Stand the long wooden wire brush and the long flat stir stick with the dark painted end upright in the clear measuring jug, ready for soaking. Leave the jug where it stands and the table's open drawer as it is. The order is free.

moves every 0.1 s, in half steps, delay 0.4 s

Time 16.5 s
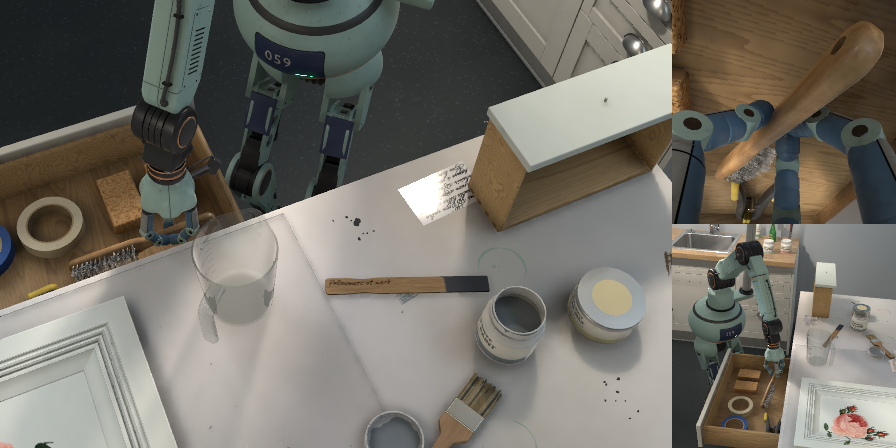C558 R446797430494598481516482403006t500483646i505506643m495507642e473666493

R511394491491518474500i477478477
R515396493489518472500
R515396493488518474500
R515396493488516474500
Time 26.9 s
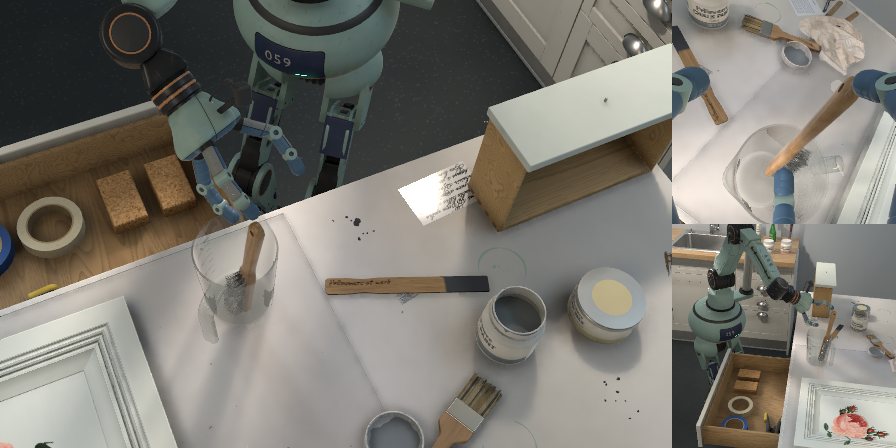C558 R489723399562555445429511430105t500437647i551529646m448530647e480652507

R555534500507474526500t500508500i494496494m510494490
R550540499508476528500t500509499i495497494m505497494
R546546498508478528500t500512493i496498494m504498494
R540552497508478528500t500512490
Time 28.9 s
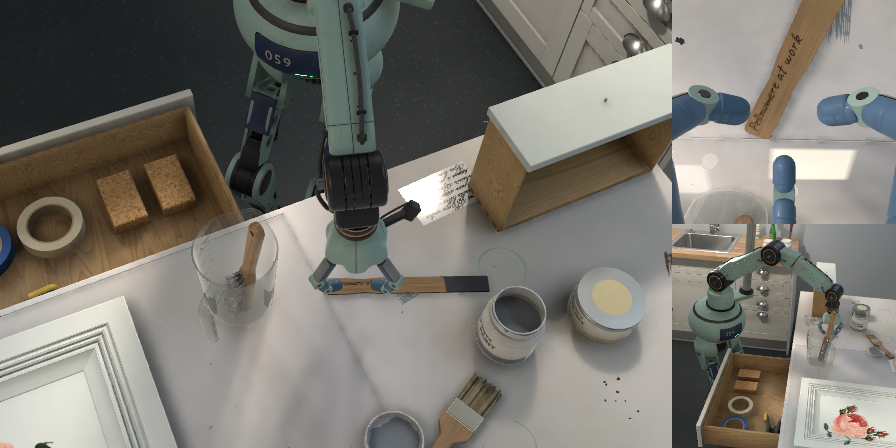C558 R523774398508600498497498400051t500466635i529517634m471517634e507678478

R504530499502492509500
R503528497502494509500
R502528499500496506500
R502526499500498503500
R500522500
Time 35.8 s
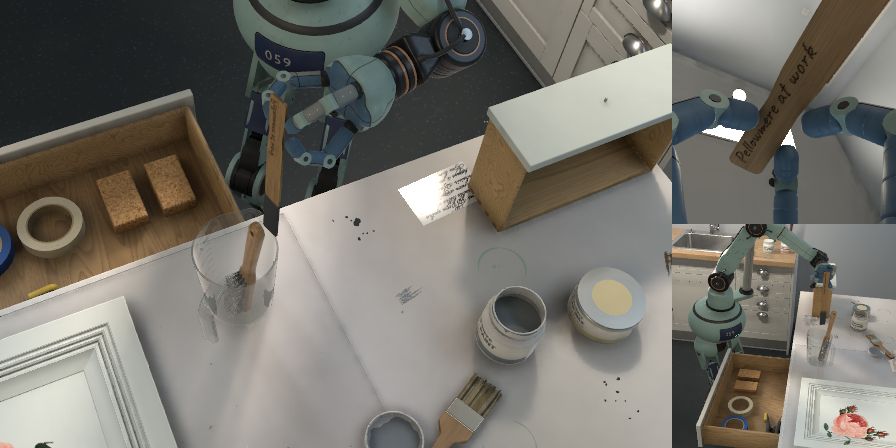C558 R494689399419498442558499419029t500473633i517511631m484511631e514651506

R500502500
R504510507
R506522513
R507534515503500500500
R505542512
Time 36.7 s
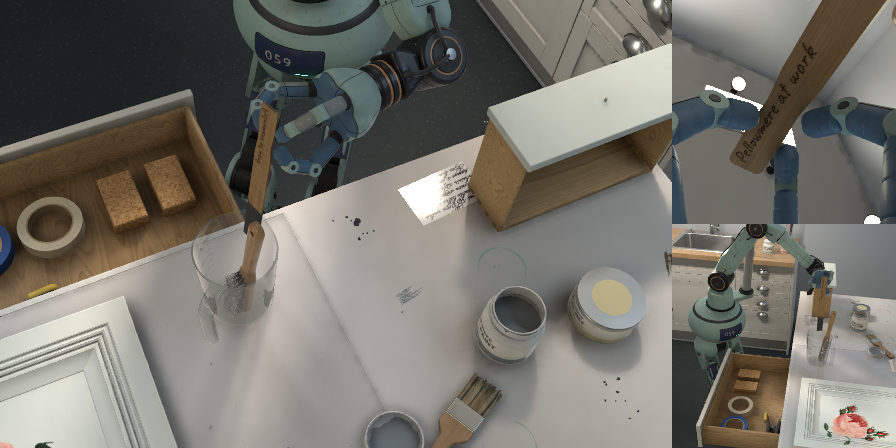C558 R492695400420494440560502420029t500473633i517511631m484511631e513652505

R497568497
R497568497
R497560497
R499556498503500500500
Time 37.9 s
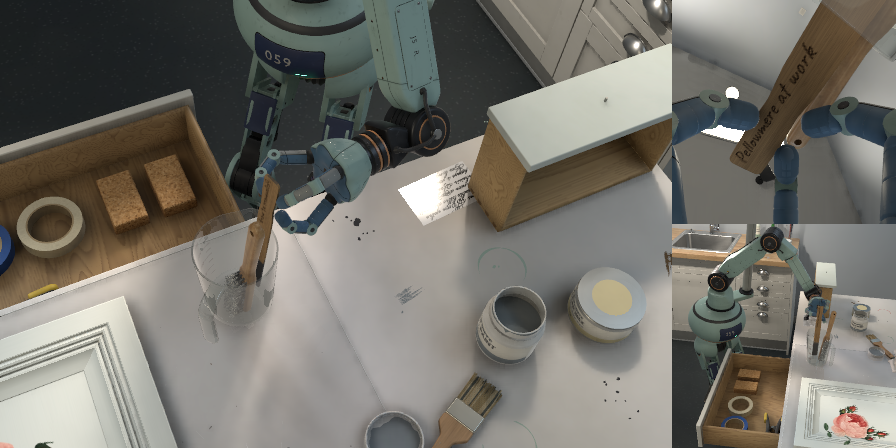C558 R492730400420495441559504420029t500473633i517512631m484511631e519667488

Rt500503498m501498499
Rt500501500i500499500m500499500
Rt500499500i501501500m499501500
Rt500497500i503502500m497502500
Rt500494500i505503500m495503500
Rt500492504i512506507m487507507
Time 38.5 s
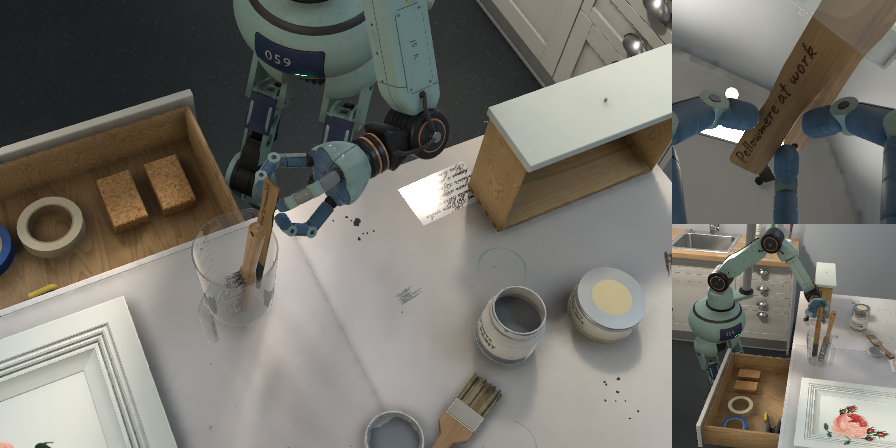C558 R492732400420495441559504420029t500473633i517511631m484511631e520668488

Ri511505507m487506507
Ri509504505
Rm495501502
hold
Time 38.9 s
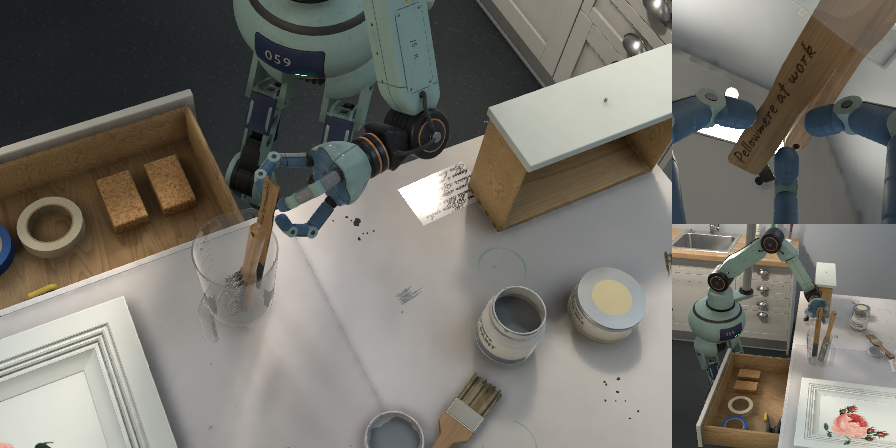C558 R492732400420495441559504420038t500468633i521514631m481513631e520668488

hold
hold
hold
Rt500500501
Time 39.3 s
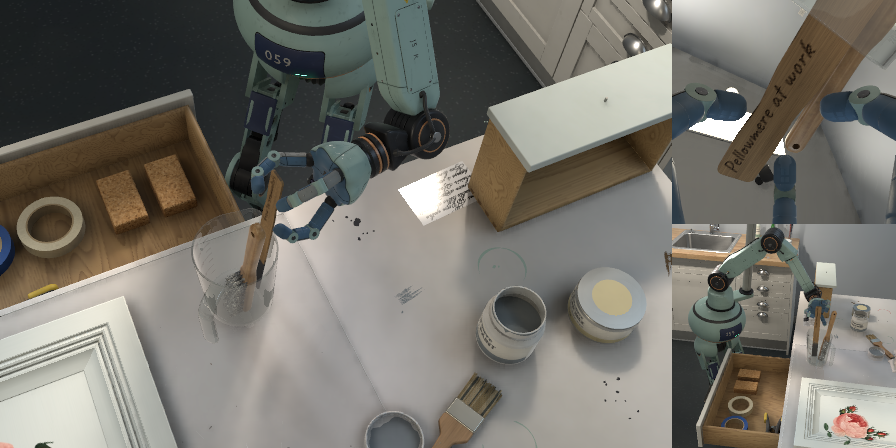C558 R492732400420495441559504420056t500464637i531518638m469518638e520668488

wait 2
R510502512t500491508i510505509m490506509
R524502527500498500500t500477508i519511508m480512508
R534500542503494497500t500469506i524514506m472516506
R539496551506492495500t500475502i523514502m477513502
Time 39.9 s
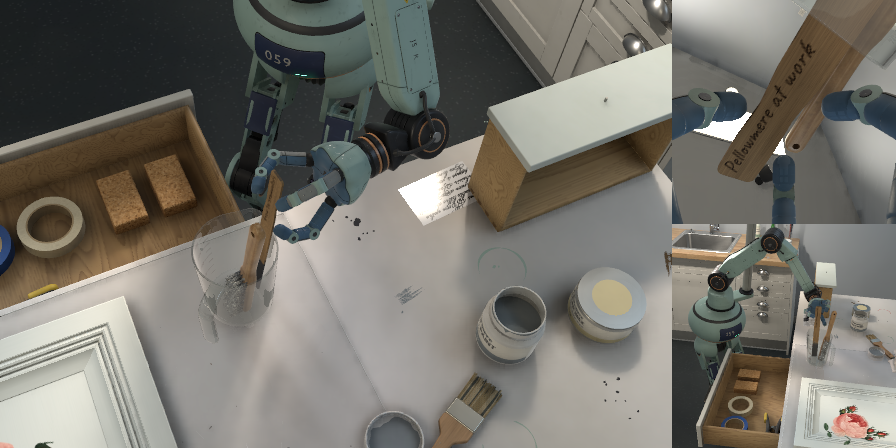C558 R492732400420495441559504420057t500464638i532519638m468518638e520668488

R543494556508490491500t500484500m486508500
R547494560511486488500
R545492561511484488500t500496499
R541492560511484488500
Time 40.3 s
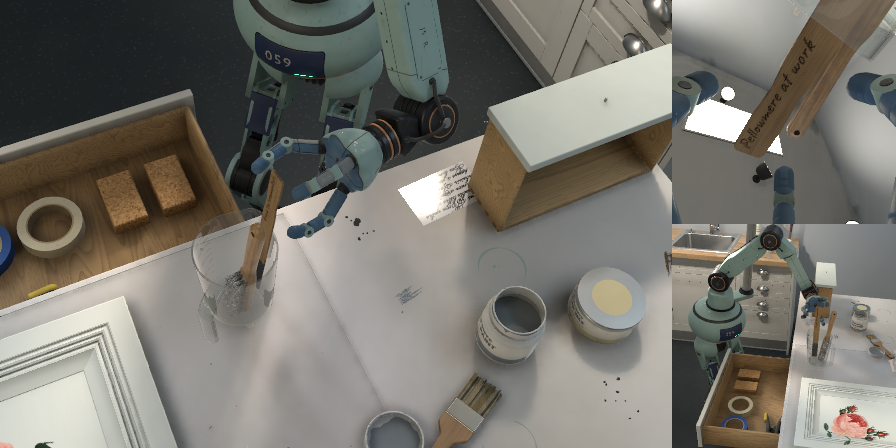C558 R498732407422497438562505422109t500437647i553531647m445532647e522665491

R535496549511488488500t500499500
R527496537511490491500
R514498519506494495500
hold
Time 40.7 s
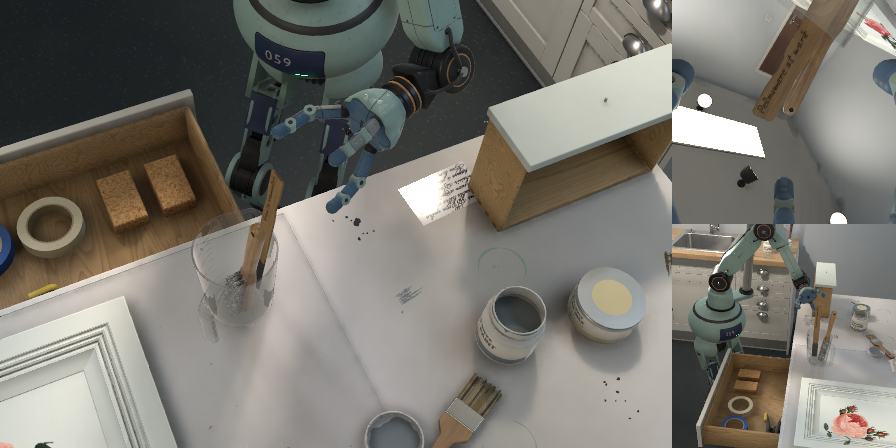C558 R508731420429508430571505429132t500426646i564538647m436537647e523656502

R500500500
hold
R500500500
hold
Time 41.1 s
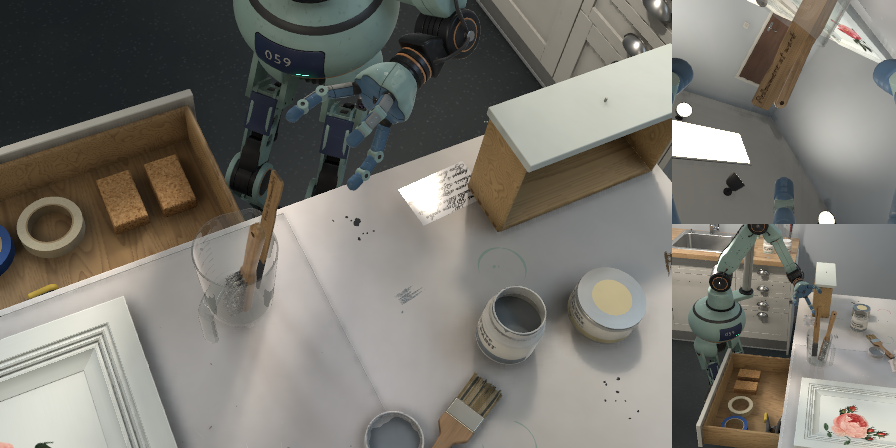C558 R513730426435516426576504435133t500425647i564538647m436537647e521650511

hold
hold
hold
hold
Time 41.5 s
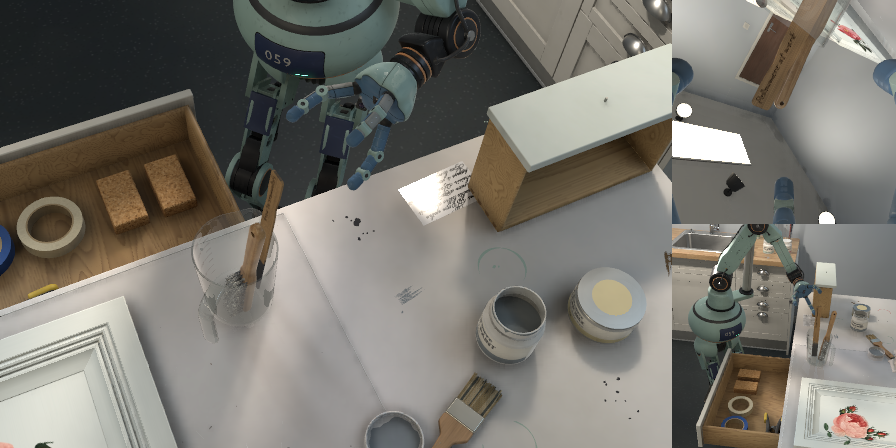C558 R513730426435516426575504434133t500425647i564538647m436537647e521650511

hold
hold
hold
hold
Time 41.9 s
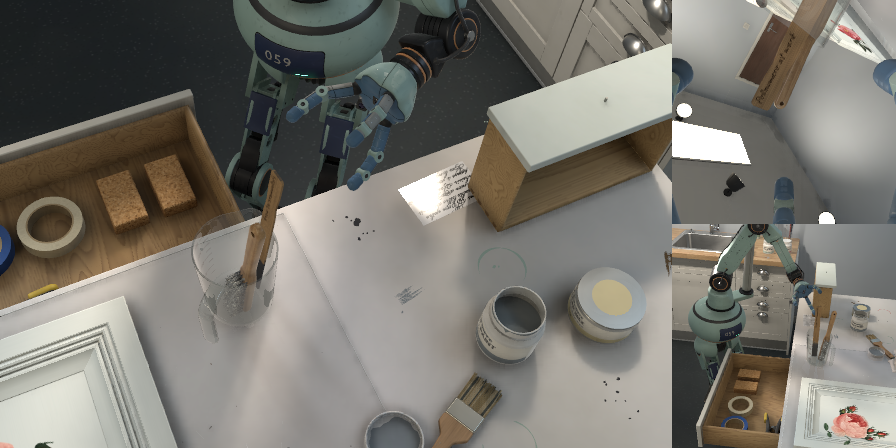C558 R513730426435516426575504434133t500425647i564538647m436537647e521650511

done
